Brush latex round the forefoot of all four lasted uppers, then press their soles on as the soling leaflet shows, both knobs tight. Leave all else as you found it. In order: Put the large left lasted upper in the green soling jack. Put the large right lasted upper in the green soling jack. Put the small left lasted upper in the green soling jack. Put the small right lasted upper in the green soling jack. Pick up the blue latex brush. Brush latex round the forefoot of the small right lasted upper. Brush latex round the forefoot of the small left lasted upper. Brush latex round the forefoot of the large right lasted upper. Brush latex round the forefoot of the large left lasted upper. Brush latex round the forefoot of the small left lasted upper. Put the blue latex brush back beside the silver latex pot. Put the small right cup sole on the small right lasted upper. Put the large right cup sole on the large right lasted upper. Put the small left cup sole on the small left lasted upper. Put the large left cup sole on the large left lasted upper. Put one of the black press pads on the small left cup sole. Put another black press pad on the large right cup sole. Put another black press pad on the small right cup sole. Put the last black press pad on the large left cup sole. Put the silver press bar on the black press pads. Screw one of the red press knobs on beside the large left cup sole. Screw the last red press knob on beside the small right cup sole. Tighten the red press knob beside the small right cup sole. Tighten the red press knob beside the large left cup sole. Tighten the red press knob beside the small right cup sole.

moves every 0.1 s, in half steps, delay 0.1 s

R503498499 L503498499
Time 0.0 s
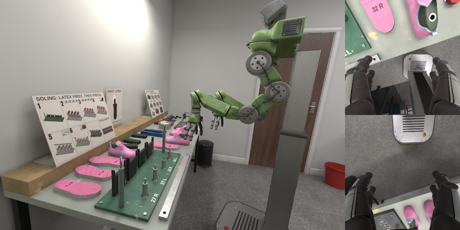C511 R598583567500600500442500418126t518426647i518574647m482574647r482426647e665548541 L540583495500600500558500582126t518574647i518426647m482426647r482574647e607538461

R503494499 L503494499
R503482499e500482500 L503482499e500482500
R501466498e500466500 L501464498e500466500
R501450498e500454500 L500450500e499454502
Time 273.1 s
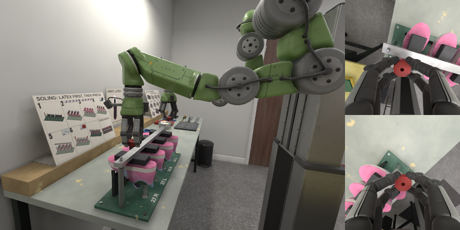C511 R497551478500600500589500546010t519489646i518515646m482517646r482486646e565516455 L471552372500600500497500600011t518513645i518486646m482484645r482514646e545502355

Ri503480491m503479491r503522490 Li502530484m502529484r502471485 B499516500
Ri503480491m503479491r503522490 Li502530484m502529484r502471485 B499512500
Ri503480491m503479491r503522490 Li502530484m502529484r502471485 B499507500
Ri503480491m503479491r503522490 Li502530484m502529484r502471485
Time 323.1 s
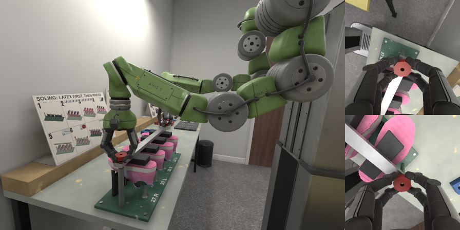C511 R493561477501600500452501588013t518483645i518513645m482515646r482487645e565498450 L464560364500600500400500491013t519514646i518484645m482486646r482515646e537518350

R501496498502520501500 Li504530484m504529485r504469483
R503498499500496500500 L503498499500500500500i504530484m504529485r504469483
Rt500527486i501467480m501461476r501533480 Li504530484m504529485r504469483
Li504530484m504529485r504469483
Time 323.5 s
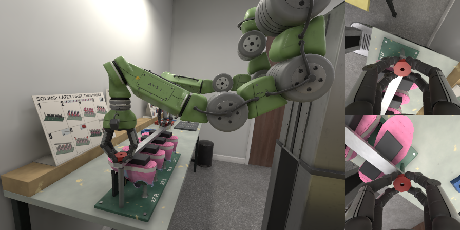C511 R493561477501600500449500586013t518484645i518513645m482515646r482487645e565499450 L464560364500600500401500490013t518514646i518485645m482486646r482515646e537518350

Li504530484m504529484r504469483
Li504530484m504529484r504469483
R503496499500514500500 Li504530484m504529484r504469483
R503494499499530502500 Li504530484m504529485r504469483
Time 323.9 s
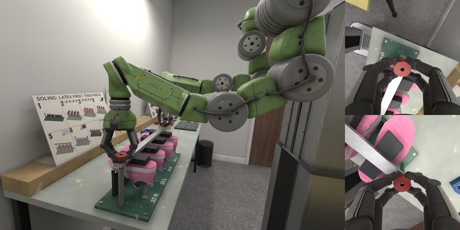C511 R493561477501600500451500587013t518484645i518513645m482515646r482487645e565499450 L464560364500600500401500490013t518514646i518485645m482486646r482515646e537518350

R503494499499534502500 Li504530484m504529485r504469483
Li504530484m504529484r504469483
Li504530484m505529484r504469483
Li504530484m505529484r504469483
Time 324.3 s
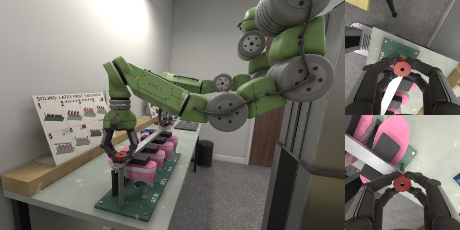C511 R493561477500600499459501591014t518483646i518513645m482516646r482488645e565499450 L464560364500600500401500490013t518514646i518485645m482486646r482515646e537518350

Li504530484m505529484r504469483
Li504530484m505529484r504469483
Li505530484m505529485r504469483
R501490498 Li505530484m505529485r504469483
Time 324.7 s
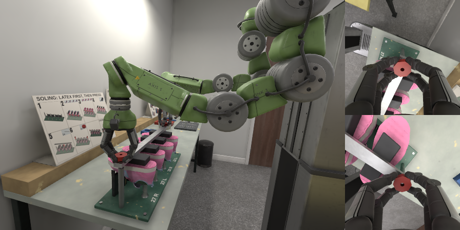C511 R493561477500600499459501591014t518483646i518513645m482516646r482488645e565499450 L464560364500600500401500490013t518514646i518485645m482486646r482515646e537518350

Li505530484m505529484r504469483
Li505530484m505529484r505469483
Li505530484m505529484r505469483
Li505530484m505529484r505469483
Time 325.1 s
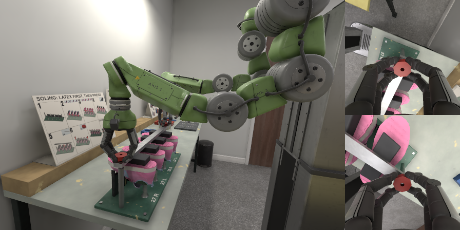C511 R493561477500600499459501591014t518483646i518513645m482516646r482488645e565499450 L464560364500600500401500490013t518514646i518485645m482486646r482515646e537518350

Rt500524488i501471483m501466480r501528484 Lt498483492i503526487m503525487r503473486
R501488498t500510496i500487495m500484494r500513495 Lt499493497i502511496m502511496r502488496
Rt500499500i500500501m500500501r500500501 L503496499t500501500i500500501m500500501r500500501
R501486498t500499500i500501500m500501500r500499500 L503494499t500501500i500499500m500499500r500501500
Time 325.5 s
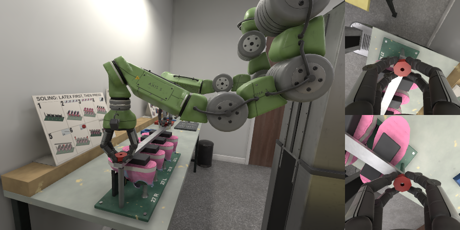C511 R493560477500600499460501592016t518482646i518514646m482517647r482486646e565499450 L464560364500600500400500490015t519515646i518483646m482485646r482516646e537518350

Rt500499500i500501499r500499499 Lt500501500i500499500m500499500r500501500
R503488499t500499500i500501499m500500499r500499499 L503494499t499501499i500498499m500498499r500501499
R503486499t500496500i500504499m500503499r500496499 L503492499t499504499i500496499m500495499r500504499
R502462497t500488500i500514499m500511499r500485499 L504472497t499512500i500489500m500488500r500511500
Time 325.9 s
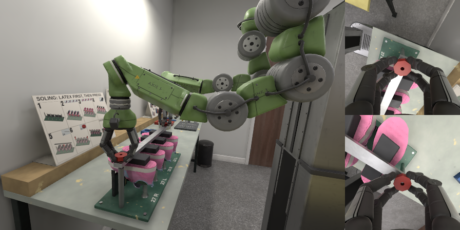C511 R493559477500600499463501593023t518479646i518518647m482520646r482483647e565499450 L464559364500600500400500490022t519518646i518480646m482482646r482519646e537518350

R500434491500500500500t500487500i500518499m500513500r500482499 L504446493500496500500t500519500i500482500m500482500r500515500
R497440469501474498500t500492500i500514500m500510500r500485499e483534497 L509444468500478500500t500520500i500483500m500483500r500516500e505448491
R489464441501444498500t500499500i500505500m500504500r500494500e481544489 L512460438500454500500t500511500i500490500m500489500r500511500e517448482
R483486424501426498500r500501500e484534484 L515482415500436500500t500503500e523468476
